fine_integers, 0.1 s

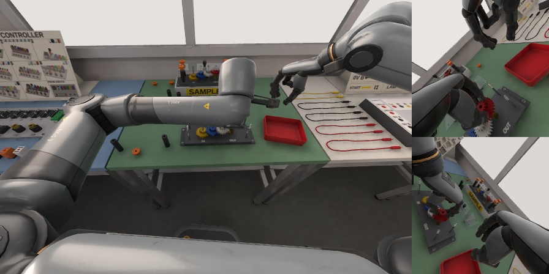R 523 -221 976, 0 0 -100, 83 56 0, 25, tips 17 26 123, 25 68 124, 6 68 125, -13 41 66. L 495 -81 904, 0 1 -100, -98 21 0, 20, tips 17 -28 123, 25 -64 124, 6 -65 125, -14 -43 56. Base. Camera 126 4 1246, 62 4 -78, 6 -100 0
52275,-22062,97645,14717,27754,-11,2494,1656,2628,12338,2542,6776,12424,560,6767,12465,-1314,4057,6618,49471,-8068,90378,-19691,24392,68,2037,1673,-2783,12311,2507,-6418,12449,560,-6522,12476,-1358,-4309,5640,0,0,0

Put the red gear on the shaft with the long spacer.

52254,-22064,97655,14720,27752,-10,2519,1662,2605,12341,2529,6738,12421,560,6722,12460,-1323,4056,6629,49470,-8068,90163,-19686,24401,57,521,1682,-3451,12146,2508,-6133,12373,560,-6123,12354,-1350,-4318,5642,-1,0,-2
